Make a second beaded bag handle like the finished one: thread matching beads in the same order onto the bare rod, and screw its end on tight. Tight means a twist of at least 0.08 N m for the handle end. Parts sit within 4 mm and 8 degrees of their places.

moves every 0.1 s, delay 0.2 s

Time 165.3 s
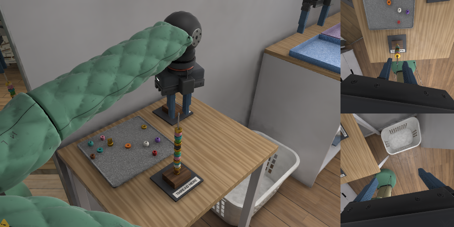C536 R620592496501600499582500558110e736543442 L505614406499600500591501541029e431578305

L470490513500502500500e500501500
L462500516500503500500
L459510517500504500500
L461515517501504501500
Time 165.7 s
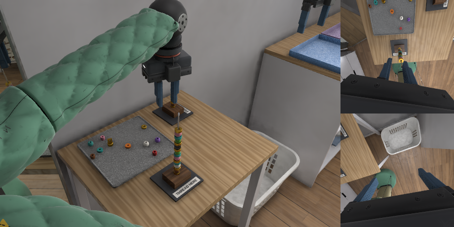C536 R620592496500600499582500558110e736544442 L491611413500600499592500539029e431578304

L462520516501504501500
L463523516500504500500e496515504
L463526515500504500500
L465528514501503501500
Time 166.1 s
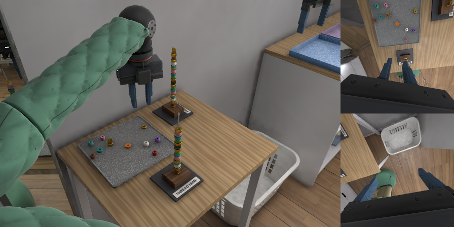C536 R620592496501600499582500558110e736544442 L476619420500600499594500534029e429585304

L467529514501503501500
L468530514500504500500
L469532514500504500500e498515509
L470534513501504501500e499515509
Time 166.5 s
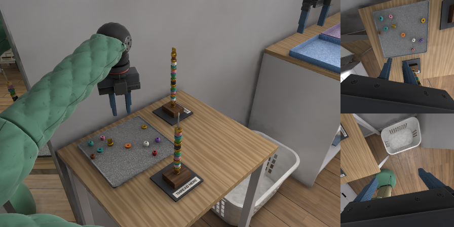C536 R620592496501600499582500558110e736543442 L462632427500600499596500528029e428592305

L472534512501504501500e499517509
L474535511501504500500e499518511
L476537511501503500500
L479538508500503501500
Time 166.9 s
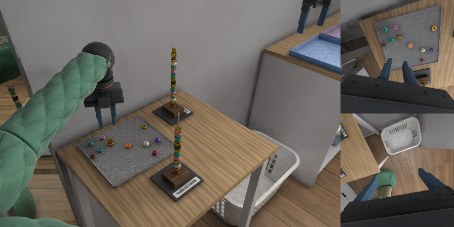C536 R620592496500600499582500558110e736544442 L449648433500600500597500522029e427599308

L484536506500504501500
L489530504501504500500
L493524502501503500500e500511507
L496518500500503501500e500507506
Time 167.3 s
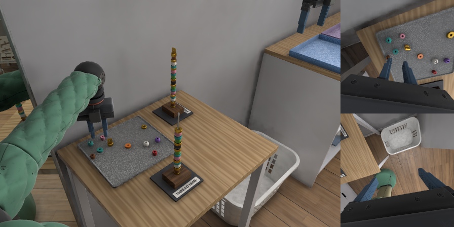C536 R620592496501600499582500558110e736544442 L442664437500600500599500517029e427606310

L499511500e501506507
Re493498504 L500506499e501505505
L500502499
hold
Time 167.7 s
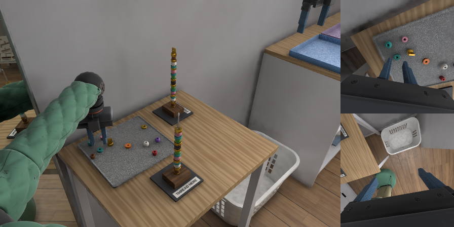C536 R620592496501600499582500558110e736544442 L441670437499600499599501514029e427608311

hold
hold
hold
L499504498
L499510498
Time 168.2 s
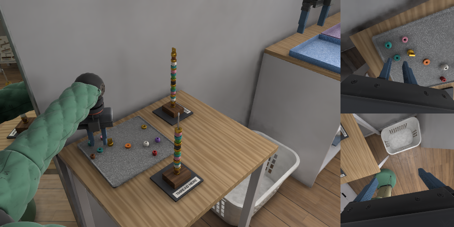C536 R620592496501600499582500558110e736544442 L441670437499600500599501515029e427608311

L499515498
L500516499
L500511499
L500505499
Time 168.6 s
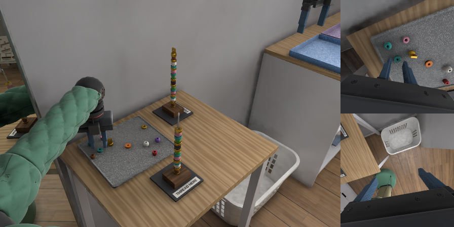C536 R620592496501600499582500558110e736544442 L441675437499600499599501515029e427611311

hold
L500500498
L500499499501500500497
L500499499
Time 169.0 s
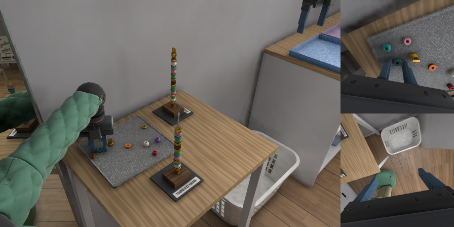C536 R620592496501600499582500558110e736544442 L441678437499600500599501515029e427612311

hold
L500499499500500499497
hold
L501499499500500500497
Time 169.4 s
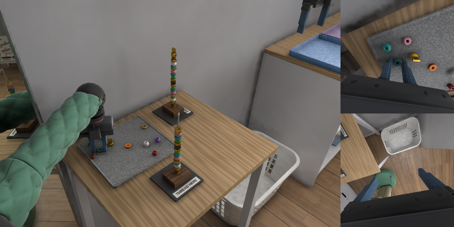C536 R620592496501600499582500558110e736544442 L441678437499600500599501515023e426612310

hold
L500498499500500500497
hold
hold
